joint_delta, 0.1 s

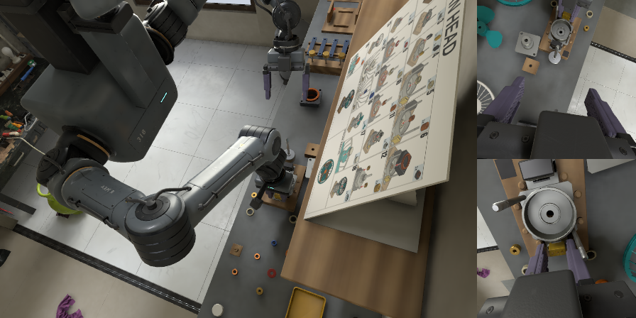R joints 106 15 -115 103 -66 10 87, 446 -49 52, 0 0 -100, 100 0 0, 31. L joints 119 66 -105 127 -62 25 80, 412 189 218, 9 -49 -87, -98 -18 0, 94. Torso joints 455. Base. Camera 631 -364 907, -34 40 -85, 91 36 -20

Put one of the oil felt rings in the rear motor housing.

R512503509503490512501507 B500500500
